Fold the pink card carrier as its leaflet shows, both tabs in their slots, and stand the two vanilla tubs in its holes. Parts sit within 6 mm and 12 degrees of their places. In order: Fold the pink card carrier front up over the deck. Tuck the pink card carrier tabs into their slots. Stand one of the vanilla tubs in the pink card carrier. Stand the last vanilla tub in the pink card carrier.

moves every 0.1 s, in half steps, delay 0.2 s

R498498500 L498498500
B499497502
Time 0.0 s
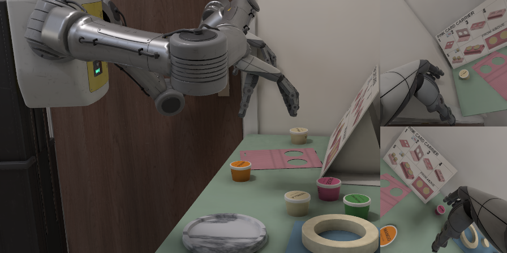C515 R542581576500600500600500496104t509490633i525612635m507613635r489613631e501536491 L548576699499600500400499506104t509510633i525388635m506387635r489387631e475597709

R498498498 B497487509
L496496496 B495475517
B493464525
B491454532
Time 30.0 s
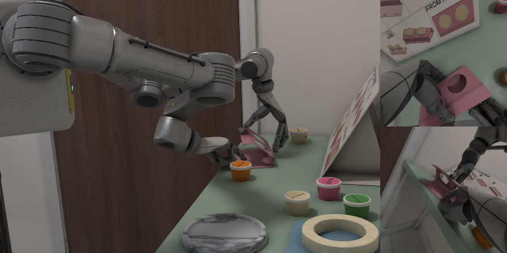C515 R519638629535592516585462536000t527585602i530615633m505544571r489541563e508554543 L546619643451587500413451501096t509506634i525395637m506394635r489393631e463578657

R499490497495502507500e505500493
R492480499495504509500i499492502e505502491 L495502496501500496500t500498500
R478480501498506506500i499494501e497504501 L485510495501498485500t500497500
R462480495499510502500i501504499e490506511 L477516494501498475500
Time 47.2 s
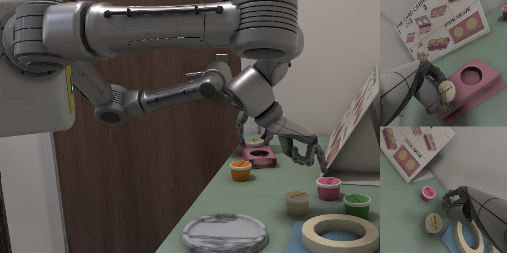C515 R554610543500600500600500506000t527585602i531618631m505544571r489541563e527519464 L543622653499600499400499500056t512488634i525415636m506415636r489422632e433592666

Lt499505500i500492500m500489500r500485500
Lt500502500i500496500
Lm500499500
Lm500502500
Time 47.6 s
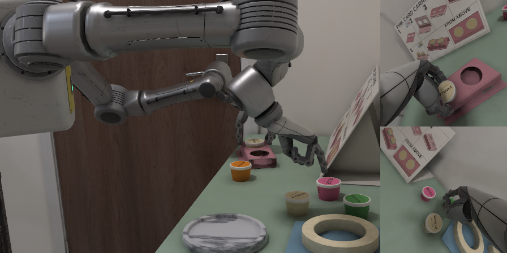C515 R554610543500600500600500506000t527585602i531618631m505544571r489541563e527519464 L543622653499600499400499500074t511494634i525405636m507403636r489405632e433592666

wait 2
Rt499498502m500499499
Rt496485515i498499501m500498511r500498506
Rt489454532i496496503m500510542r499498529
Rt485425531i495495503m500544561r499521559
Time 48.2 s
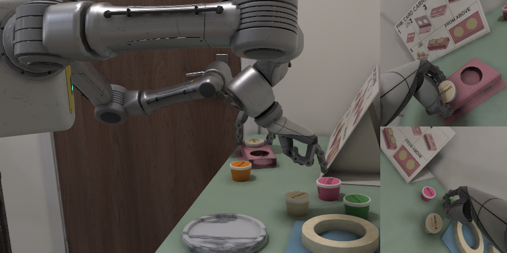C515 R554610543500600500600500506000t527584603i531618631m505544571r489541563e527519464 L543622653499600499400499500073t511494634i525405636m507404636r489404632e433591666

Rt487428517i496495502m501568551r499558561
Rt491446500m501558523r500565539
Rt496472496m501530504r501546511
Rm500511499r501520499
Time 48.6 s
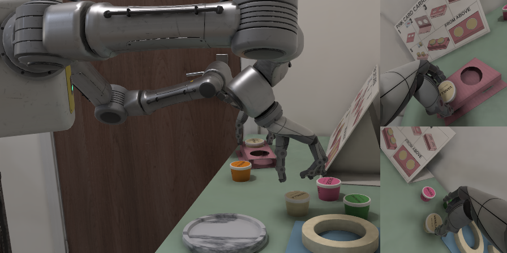C515 R554610543500600500600500506078t512509637i526613635m506593635r488574630e527519464 L543622653499600499400499500073t511494634i525405636m506404636r489404632e433591666

Rm500504500r500513498
hold
R498508499t501505501i500493501m500495500r500498499 L498484499
R499524497t501509501i500492501m500491500r500491500 L498460499
